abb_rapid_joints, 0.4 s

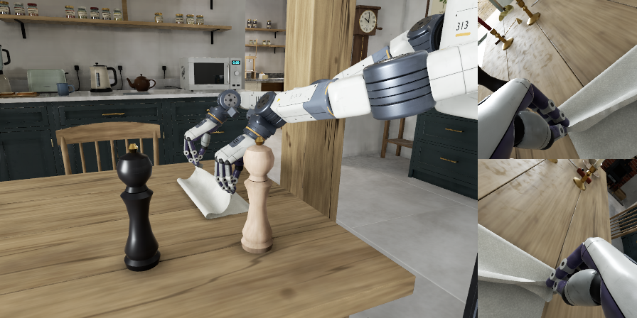R joints 47 40 -36 59 59 -52 -12, 706 -389 73, 5 1 -100, 97 23 5, 0, tips 13 51 122, 21 48 125, 1 52 127, -13 47 122, -27 49 110. L joints 72 -13 -96 52 38 -72 89, 628 -151 72, 2 -2 -100, -98 -18 -2, 0, tips 13 -42 124, 22 -49 125, 5 -51 125, -13 -47 122, -28 -49 109. Torso joints 701. Base. Camera 710 628 365, -13 -95 -27, -99 13 0
T_ROB_R: MoveAbsJ [47.0,39.6,-36.1,59.1,59.0,-52.0,-12.4], vmax, fine, tool0;
T_ROB_R: g_MoveTo 0.0;
T_ROB_R: Set_thumb [12.7,50.7,121.7];
T_ROB_R: Set_index [21.1,48.0,124.9];
T_ROB_R: Set_middle [1.0,51.5,126.6];
T_ROB_R: Set_ring [-12.6,47.3,121.7];
T_ROB_R: Set_little [-27.1,48.9,109.6];
T_ROB_L: MoveAbsJ [71.8,-13.1,-95.9,51.8,37.9,-72.1,88.6], vmax, fine, tool0;
T_ROB_L: g_MoveTo 0.0;
T_ROB_L: Set_thumb [13.3,-41.7,124.5];
T_ROB_L: Set_index [22.4,-49.3,125.4];
T_ROB_L: Set_middle [5.1,-51.3,125.4];
T_ROB_L: Set_ring [-12.5,-46.8,122.0];
T_ROB_L: Set_little [-27.6,-48.7,109.3];
Set_torso [700.9];
Set_base [0.0,0.0,0.0];

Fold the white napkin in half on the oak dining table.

T_ROB_R: MoveAbsJ [46.9,39.8,-35.9,59.2,59.5,-52.5,-12.7], vmax, fine, tool0;
T_ROB_R: Set_thumb [18.5,73.6,108.8];
T_ROB_R: Set_index [18.8,32.6,117.1];
T_ROB_R: Set_middle [4.5,40.3,120.7];
T_ROB_R: Set_ring [-12.6,47.2,121.7];
T_ROB_L: MoveAbsJ [71.6,-13.4,-95.7,51.4,38.3,-72.5,88.3], vmax, fine, tool0;
T_ROB_L: g_MoveTo 0.3;
T_ROB_L: Set_thumb [19.5,-73.0,108.4];
T_ROB_L: Set_index [18.5,-31.1,116.6];
T_ROB_L: Set_middle [5.1,-41.9,120.4];
T_ROB_L: Set_ring [-12.5,-47.6,121.9];
T_ROB_L: Set_little [-27.9,-49.3,109.3];
Set_base [-0.1,0.1,0.0];
